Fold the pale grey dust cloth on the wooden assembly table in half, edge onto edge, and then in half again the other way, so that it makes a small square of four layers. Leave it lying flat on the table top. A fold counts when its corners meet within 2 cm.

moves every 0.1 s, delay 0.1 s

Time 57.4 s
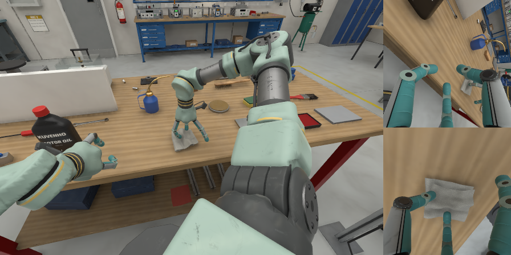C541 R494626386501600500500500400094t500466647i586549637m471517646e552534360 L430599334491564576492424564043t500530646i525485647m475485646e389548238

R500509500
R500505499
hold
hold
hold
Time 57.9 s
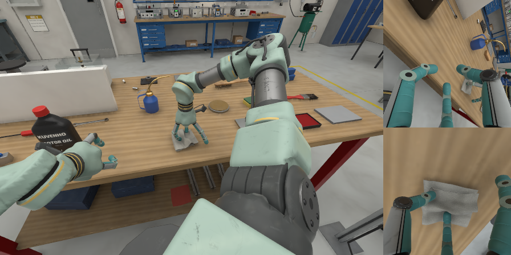C541 R494630386501600500500500400094t500466647i586549637m471517646e551536361 L430599333491564576492423564043t500530646i525485647m475485646e389548238

hold
R501499499
R501500499
R501501499
R501501498
hold
R501500498
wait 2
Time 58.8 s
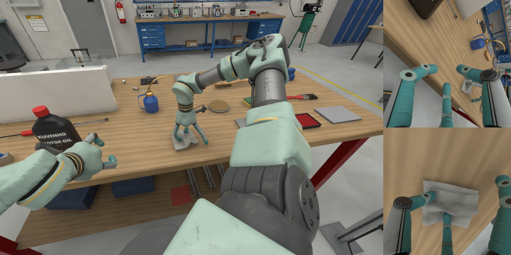C541 R494630386500600500500500400094t500466647i586549637m471517646e550536362 L430599334491564576492423564043t500530646i525485647m475485646e389548238

Rt500485500
hold
hold
hold
hold
hold
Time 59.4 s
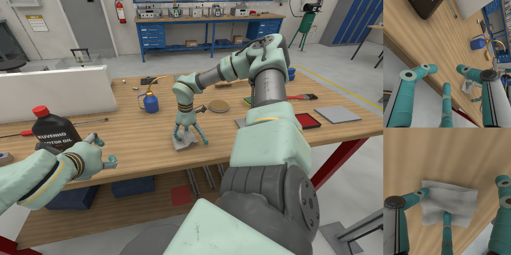C541 R494630386500600500500500400104t500452647i586549637m472517646e550536362 L430599334491564576492423564043t500530646i525485647m475485646e389548238

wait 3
R501497498500505500500
R501496498500510500500
R501493498500516500500
R501491499501520500500
R501489499501523500500
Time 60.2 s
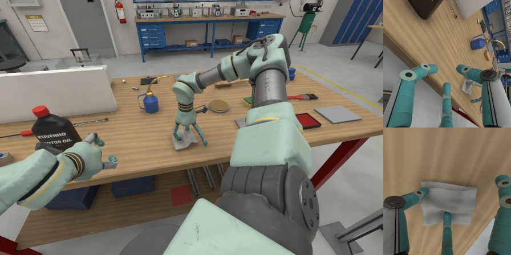C541 R494630386500600499489499401104t500452647i586549637m471517646e551536361 L430599334491564576492424564043t500530646i525485647m475485646e389548238

R501488499501524500500
R501488498500524500500
R501488498500524500500
R500491498500517500500
R501494498500510500500
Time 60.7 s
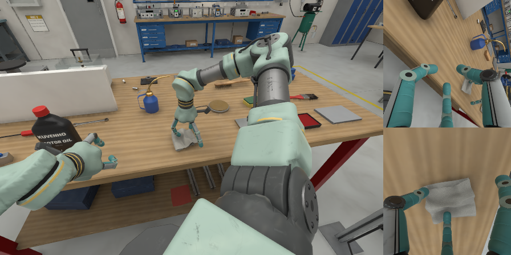C541 R494626386500600500458500409104t500452647i586549637m471517646e552535361 L430599333491564576492423564043t500530646i525485647m475485646e389548238

hold
hold
hold
R501496499500505500500
R502495499500510500500
R504492500500517500500
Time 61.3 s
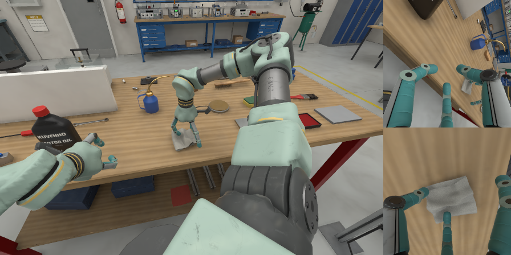C541 R494625386500600500453500412104t500452647i586549637m471517646e553535360 L430599333491564576492424564043t500530646i525485647m475485646e389548238

R505491501500522500500
R505490501500525500500
R505489501500526500500
R505490501501525500500
R505491500501522500500
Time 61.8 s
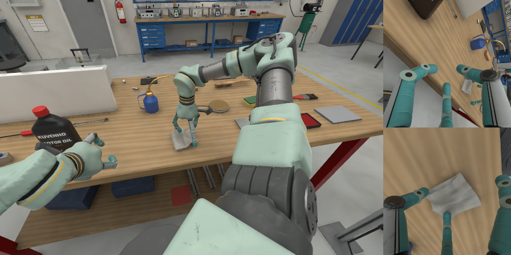C541 R495622387500600500430500428104t500452647i586549637m471517646e555535360 L430599333491564576492423564043t500530646i525485647m475485646e389548238

R504492500501518500500
R503493500500514500500
hold
hold
hold
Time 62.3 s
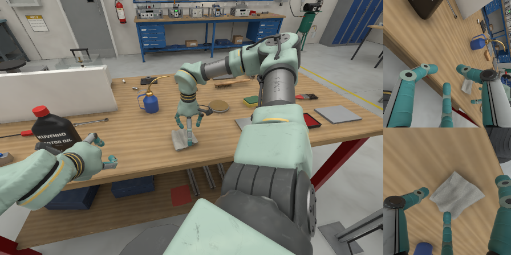C541 R497620388500600500415500447104t500452647i586549637m471517646e556535359 L430599334491564576492423564043t500530646i525485647m475485646e389548238

hold
R501498498t500488500i495497504m493504500
Rt500491501i485491508
Rt500483499i483490509
Rt500484498i482490508
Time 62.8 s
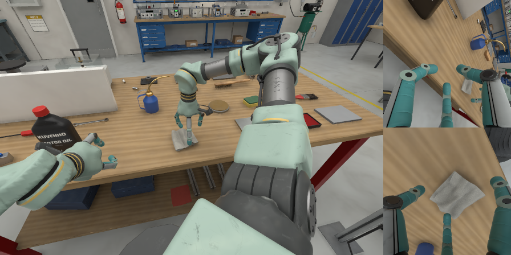C541 R497620388500600500414500448107t500440647i574542644m465520647e556535359 L430599333491564576492424564043t500530646i525485647m475485646e389548238

Rt500485498i482490506
Rt500489498i482489505
Rt500492499i485491503
Rt500493499i488493501
Rt500494499i492495499
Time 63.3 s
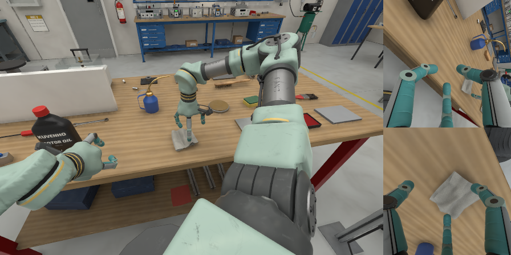C541 R497620388500600500415500448103t500422644i551529651m464521647e556535359 L430599333491564576492424564043t500530646i525485647m475485646e389548238

Rt500493499i494496499
Rt500493498i494497498
Rt500493498i494497498
Rt500493498i494497498
Rt500494498i495497498
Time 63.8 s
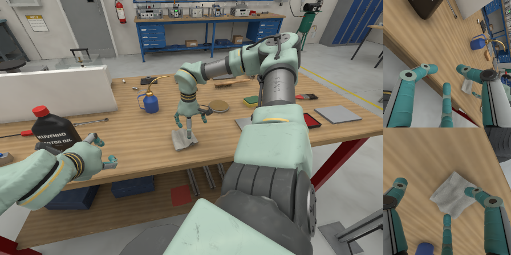C541 R497620388500600500415500448102t500411642i540523649m464521647e556535359 L430599334491564576492424564043t500530646i525485647m475485646e389548238

R501501498500502500500t500493497
R502508498500505500500t500493496
R503514498500508500500t500493496
R504518499500510500500t500494496
R503519499500511500500
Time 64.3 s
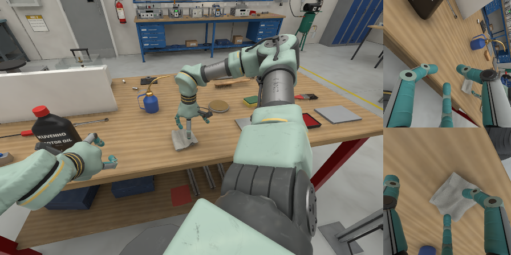C541 R497623388500600500412500453106t500400637i537521647m464521647e556536359 L430599334491564576492423564043t500530646i525485647m475485646e389548238

R503520498501511501500
R503516498501509500500
R502510498
R502503498500503500500
hold
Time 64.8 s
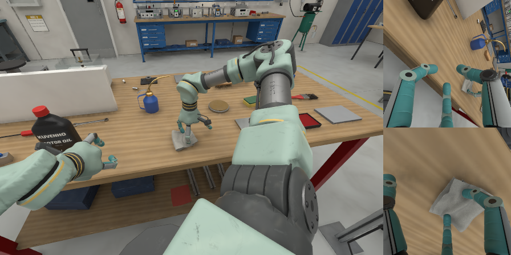C541 R498630388500600500407500464108t500397635i536521647m464521646e555539360 L430599333491564576492424564043t500530646i525485647m475485646e389548238

R501499498
hold
hold
hold
R501500498
hold
hold
R501500499
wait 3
R500488498500501500500
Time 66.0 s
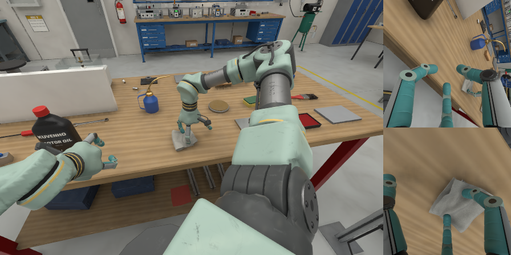C541 R498630388500600500407500464108t500397635i536520647m464521646e555539361 L430599334491564576492423564043t500530646i525485647m475485646e389548238

R498479497500502500500
R490474493501503500500
R482477489501503500500
R474485485501503500500
R472492483500503500500
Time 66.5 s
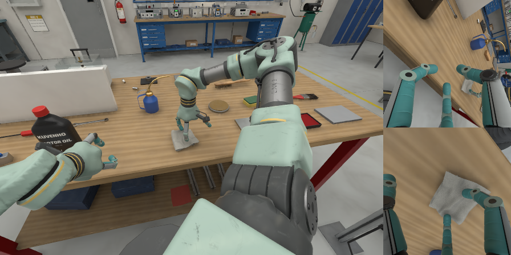C541 R495624387500600500406500467108t500397635i536521647m464521646e555536360 L430599333491564576492424564043t500530646i525485647m475485646e389548238

R478496487
hold
R496498496500501500500
R500498498
hold
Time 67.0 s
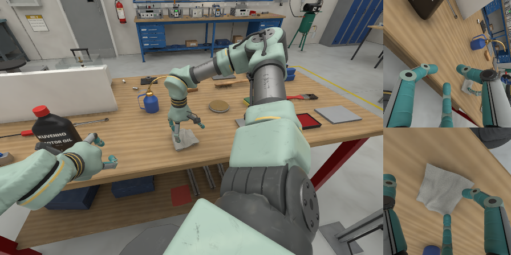C541 R488623383500600500405500469108t500397635i536521647m464521646e549533361 L430599334491564576492424564043t500530646i525485647m475485646e389548238

hold
R500505499500498500500
R501512500500497500500
R501519500500495500500
R502520500500495500500
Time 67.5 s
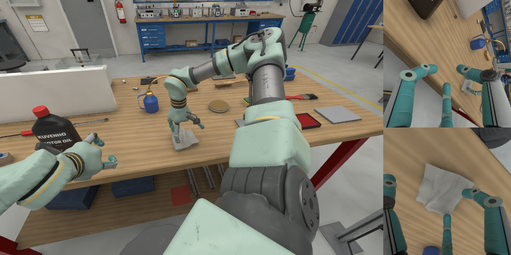C541 R488625383500600500405500468108t500397635i536521647m464521646e547534362 L430599334491564576492423564043t500530646i525485647m475485646e389548238

R501514500
hold
R501501499
hold
hold
hold
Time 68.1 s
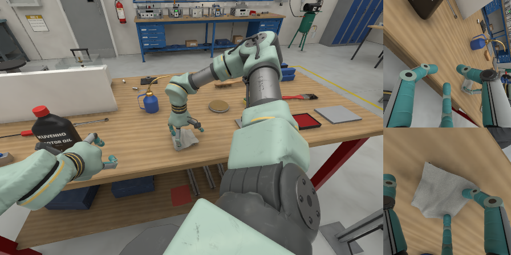C541 R488630383500600500407500464108t500397635i536521647m464521646e546535362 L430599334491564576492423564043t500530646i525485647m475485646e389548238

hold
R501500498
hold
R501501498
R500501498500501500500
R500501498500503500500
R499501497500506500500
R499501497500508500500
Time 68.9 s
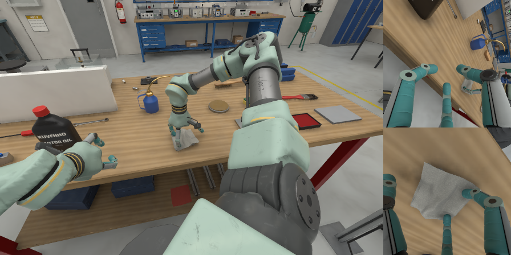C541 R488630383500600500406500465107t500397635i536520647m464521646e546535363 L430599334491564576492423564043t500530646i525485647m475485646e389548238

R499500496500509500500
R498500496501510500500
R498500496501509500500
R499500497501507500500i500502500
hold
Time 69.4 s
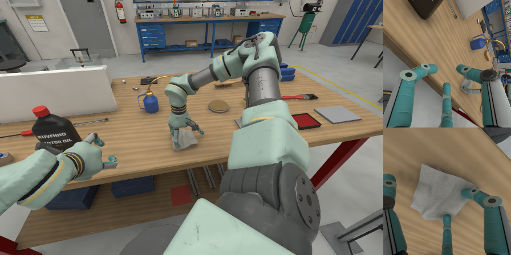C541 R487630382500600500403500477107t500397635i536519646m464521646e545535363 L430599334491564576492423564043t500530646i525485647m475485646e389548238

R500500498
hold
hold
hold
R500494498504501501500
R501489498508503502500
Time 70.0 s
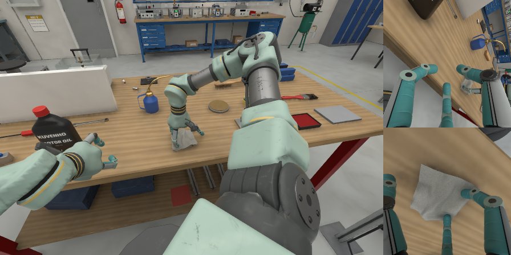C541 R487630382499600500402500479107t500397635i535519646m464521646e545535363 L430599334491564576492423564043t500530646i525485647m475485646e389548238

R501481497513504504500
R502475495517505505500
R503473490519505506500
R503475486520506506500e524505494
R504483481519506506500e523514496
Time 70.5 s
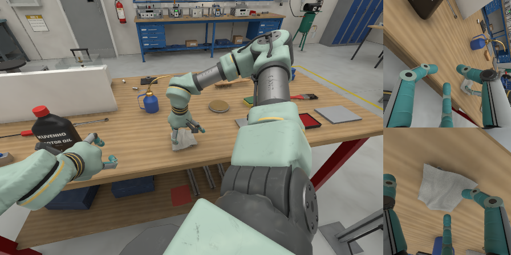C541 R487623381495598519401498484107t500397635i535520646m464521646e552534360 L430599333491564576492423564043t500530646i525485647m475485646e389548238

R504490479517505506500e519522498
R504496480514504506500e515524499
R504498484511503505500e511522500
R503499489e506516500
hold
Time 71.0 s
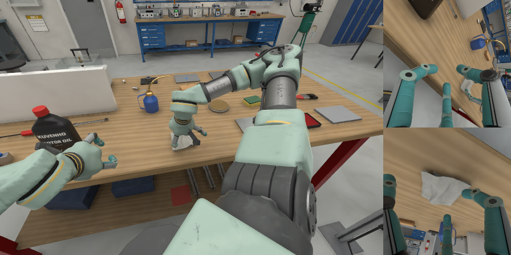C541 R488620375489591539401493490107t500397635i536520646m464521646e561543359 L430599334491564576492423564043t500530646i525485647m475485646e389548238

hold
hold
hold
hold
R501498499t500521511i492495502
Rt500528514i493496503
